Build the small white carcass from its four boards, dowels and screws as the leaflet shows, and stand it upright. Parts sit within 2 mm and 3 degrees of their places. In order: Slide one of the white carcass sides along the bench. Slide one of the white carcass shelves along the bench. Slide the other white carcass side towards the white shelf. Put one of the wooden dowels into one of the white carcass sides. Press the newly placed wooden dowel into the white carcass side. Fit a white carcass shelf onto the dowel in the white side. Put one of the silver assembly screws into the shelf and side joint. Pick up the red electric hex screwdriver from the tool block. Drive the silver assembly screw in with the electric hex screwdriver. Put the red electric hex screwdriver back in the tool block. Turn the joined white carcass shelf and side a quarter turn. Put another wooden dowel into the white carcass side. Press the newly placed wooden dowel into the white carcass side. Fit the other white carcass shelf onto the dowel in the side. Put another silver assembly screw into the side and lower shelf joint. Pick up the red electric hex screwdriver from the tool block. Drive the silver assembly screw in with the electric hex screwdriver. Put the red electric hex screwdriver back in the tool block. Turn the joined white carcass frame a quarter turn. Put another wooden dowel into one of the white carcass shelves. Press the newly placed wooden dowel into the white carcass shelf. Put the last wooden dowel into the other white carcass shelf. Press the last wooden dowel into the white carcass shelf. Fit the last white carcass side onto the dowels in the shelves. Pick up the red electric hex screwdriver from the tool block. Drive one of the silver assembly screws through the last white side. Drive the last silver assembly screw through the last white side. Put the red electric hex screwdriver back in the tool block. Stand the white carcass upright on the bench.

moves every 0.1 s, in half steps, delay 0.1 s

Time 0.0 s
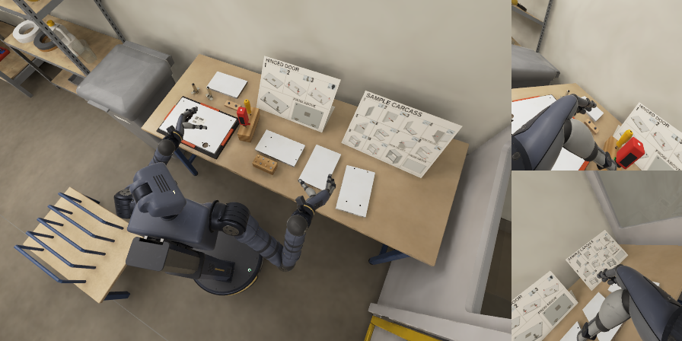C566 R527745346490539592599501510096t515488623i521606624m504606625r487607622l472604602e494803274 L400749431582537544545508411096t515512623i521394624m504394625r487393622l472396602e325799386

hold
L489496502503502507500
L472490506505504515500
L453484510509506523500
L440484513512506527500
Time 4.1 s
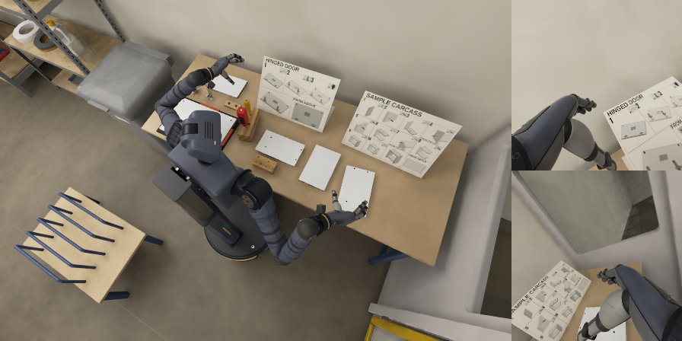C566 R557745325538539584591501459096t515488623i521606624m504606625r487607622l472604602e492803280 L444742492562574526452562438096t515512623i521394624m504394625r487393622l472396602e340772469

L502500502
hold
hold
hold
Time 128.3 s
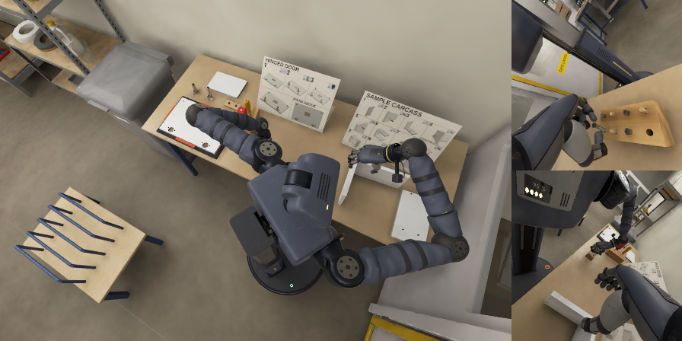C566 R573743355499600500408499539068t515506625i521588625m504588625r487589622l472591609e618719276 L483803394528596499497502600009t518470607i518436608m506457574r490460566l479461560e413708405

Li501505500
Lt500499500i500505500
Lt500498500i500505500
Lt500497500i500505500
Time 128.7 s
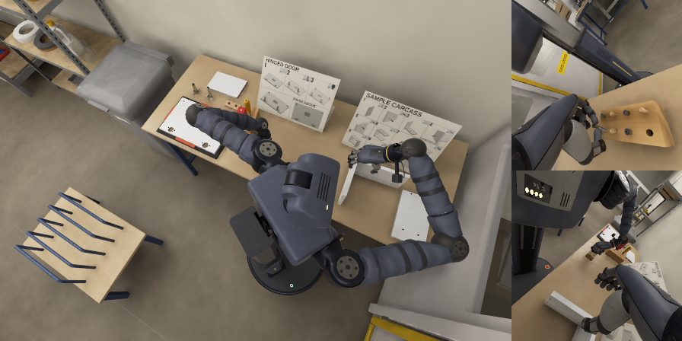C566 R573743354499600500408499539068t515506625i521588625m504588625r487589622l472591609e618719276 L483803394528596499497502600001t518466607i519443608m506457575r490460566l479461560e413708405

Lt500497500i501505500
Lt500501499i500501499
Lt500498498i500502498m500500499r500500499l500500499
Lt501495496i501504496m500500497r500500497l501500497
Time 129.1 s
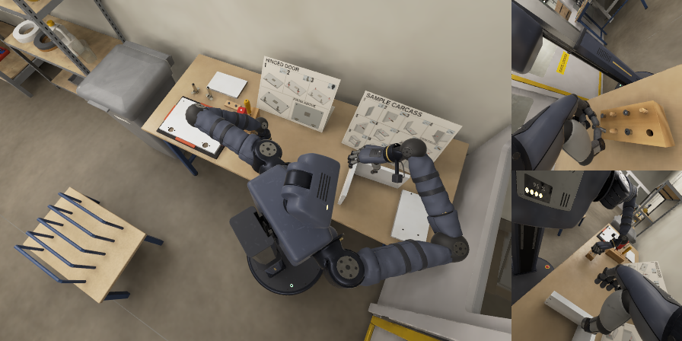C566 R573743354499600500408499539068t515506625i521588625m504588625r487589622l472591609e618719276 L483803394528596499497502600000t518465607i519446609m506457575r490460566l479461560e413708405

hold
Li501505498m500500497r500500497l501499497
Lt500496498m500500497r500500497l501500497
Lm500500497l500500498
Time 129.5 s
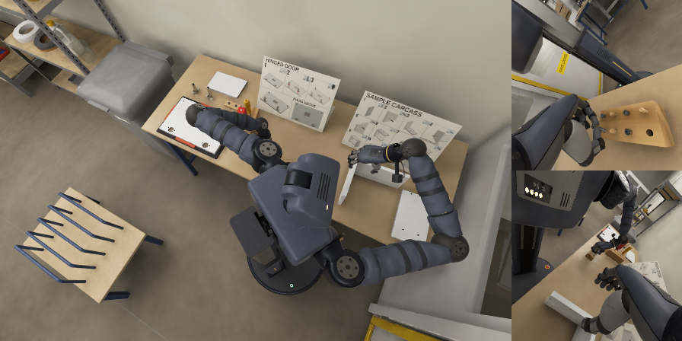C566 R573743354499600500408499539068t515506625i521588625m504588625r487589622l472591609e618719276 L483803394528596499497502600000t518464605i519446607m507456571r490460563l479461557e413708405

Lm500500497r500500497l500500498
Lm500500497l500500498
Lm500500497r500499497l500499498
L500498500
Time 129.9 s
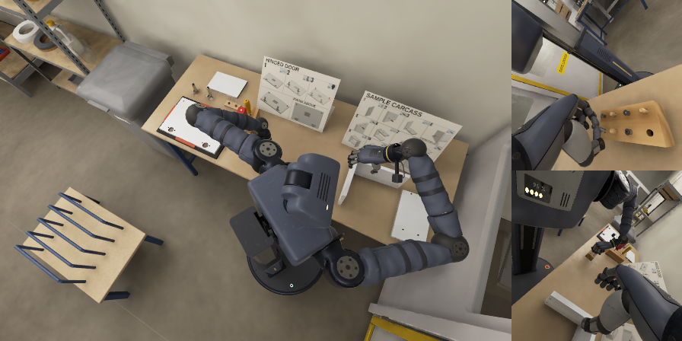C566 R573743354499600500408499539068t515506625i521588625m504588625r487589622l472591609e618719276 L483803394528596499497502600000t518464606i519447608m507456567r490460559l479461554e413708405

L500496500m500500497l500499499
L498494500r500499499l500499499
L498494500
L498492500m500499499r500499499l500499499
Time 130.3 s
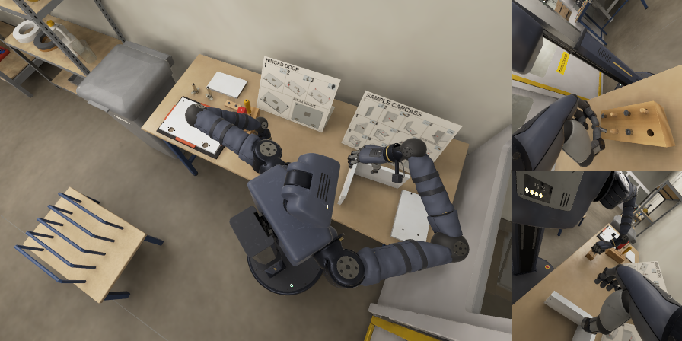C566 R573743354499600500408499539068t515506625i521588625m504588625r487589622l472591609e618719276 L483802394528596499497502600000t518464606i519447608m507456564r490459557l478459552e413708404

L498490500
L498488500
L496486499r499499499
L497486497
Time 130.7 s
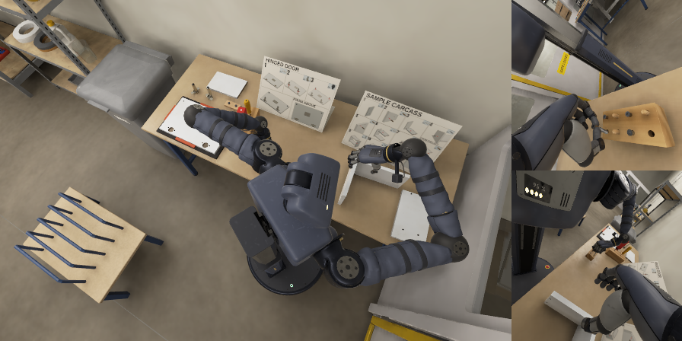C566 R573743354499600500408499539068t515506625i521588625m504588625r487589622l472591609e618719276 L482800394528596499497502600000t517464606i519447608m507455563r490458557l478458551e412707403

L498486498
L498490500
L498494500
L500496500
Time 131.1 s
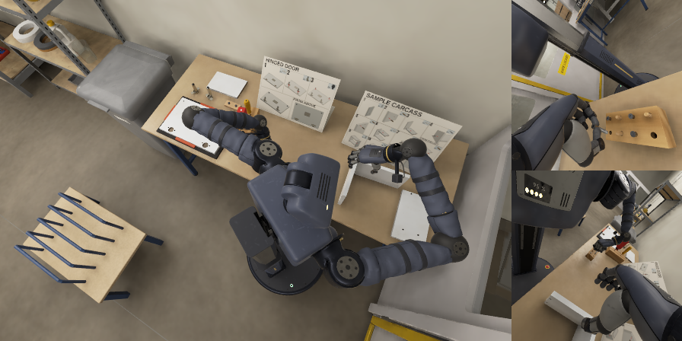C566 R573743354499600500408499539068t515506625i521588625m504588625r487589622l472591609e618719276 L481798394528596499497502600000t517464606i519447608m507455563r490458556l478458551e410706400

hold
hold
hold
L500488500
L502478500500502498500
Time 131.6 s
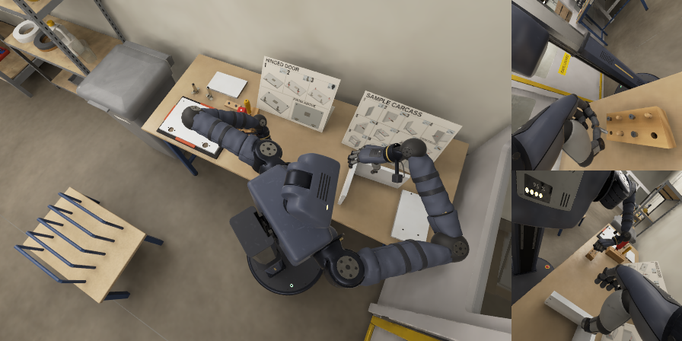C566 R573743354499600500408499539068t515506625i521588625m504588625r487589622l472591609e618719276 L481797394528596499497502600000t517464606i519447608m507455563r490458556l478458551e410706400

L513478499501504496500
L526482495502508492500t502496499r500499500
L542484495505516487500
L556486496508520483500e518522531
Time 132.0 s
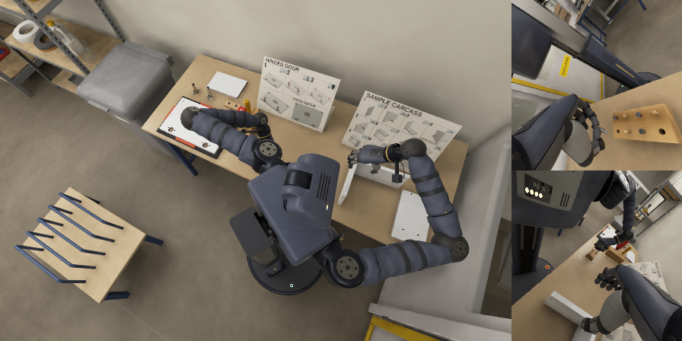C566 R573743354499600500408499539068t515506625i521588625m504588625r487589622l472591609e618719276 L484793393531595498501501600000t518464606i519447608m507455563r490458556l478458551e410705400

L566490496511520480500e524524538
L573492495511522476500t501495498i501505497e529524543
L573494494512522474500e533522544
L569496495512522474500e536518543
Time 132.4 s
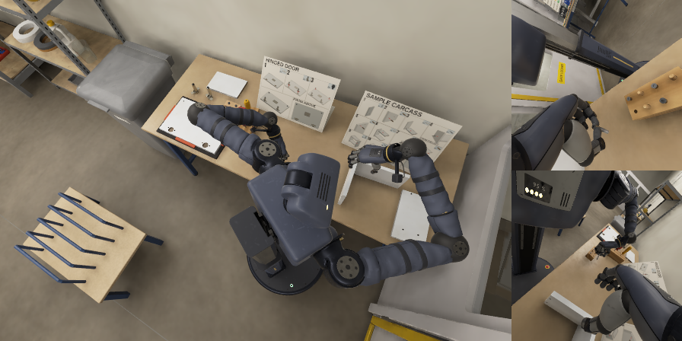C566 R573743354500600500408499539068t515506625i521588625m504588625r487589622l472591609e618719276 L499790392545589499517493598000t518464606i519447608m507455563r490457556l478458551e415710408

L566498498514522474500e536516541
L564500498514520472500
L562502497514520472500
L558502498514520474500
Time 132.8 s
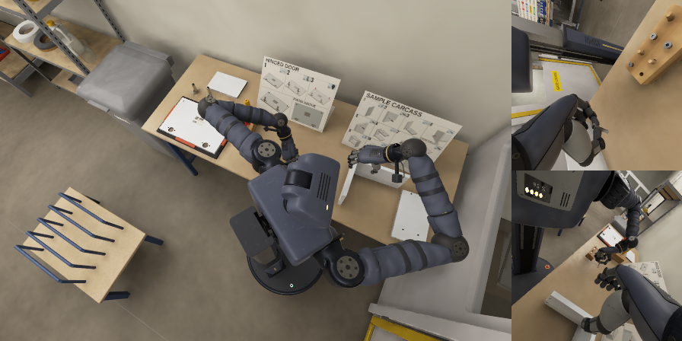C566 R573743354499600500408499539068t515506625i521588625m504588625r487589622l472591609e618719276 L515789392561579499530478593000t518464606i519447608m507455563r490457556l478458551e423714417

L555504500514522474500
L553506499516522475500
L551508501516520475500
L549508501514520474500
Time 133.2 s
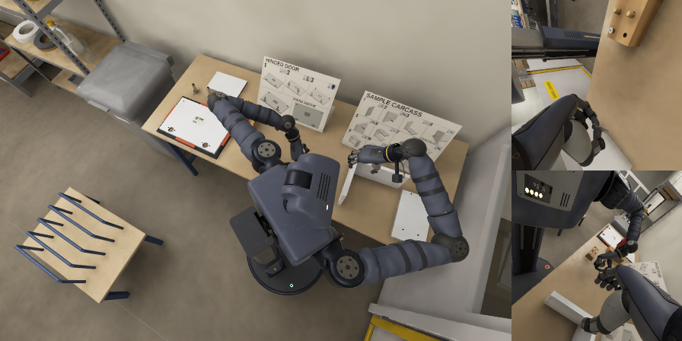C566 R573743354500600500408499539068t515506625i521588625m504588625r487589622l472591609e618719276 L528790392575566496538462584000t518464606i519447608m507455563r490457556l478458551e433716425

L547506500514520474500
L545506500514522474500
L543508499514522474500
L543510501514520474500
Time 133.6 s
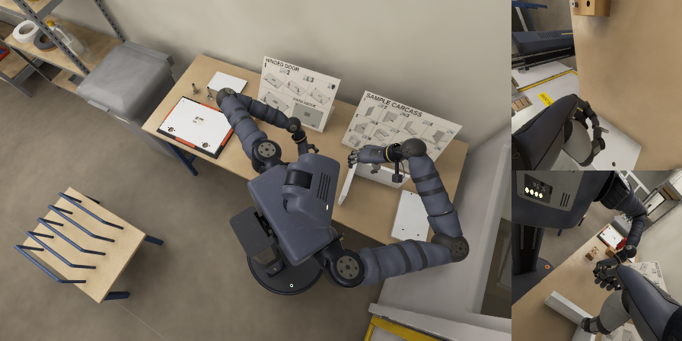C566 R573743354500600500408499539068t515506625i521588625m504588625r487589622l472591609e618719276 L539791391585551489542445572000t518464606i519447608m507455563r490457556l478458551e441717430

L543510501514520474500
L541508501516520475500
L541508501516520475500
L539510498514520474500
